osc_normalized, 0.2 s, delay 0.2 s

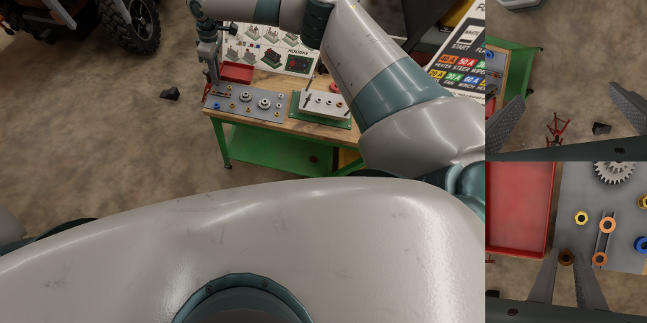R 701 0 30, 0 0 -100, -91 41 0, 23. L 657 269 294, 0 0 -100, 0 100 0, 128. Head -10 69. Camera 112 -8 551, 35 -6 -93, -17 -98 0

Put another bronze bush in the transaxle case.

[-0.011, -0.045, 0.239, 0.000, 0.000, 0.000, 1.00, 0.000, 0.000, 0.000, 0.000, 0.000, 0.000, -1.00, 0.000, 0.000]
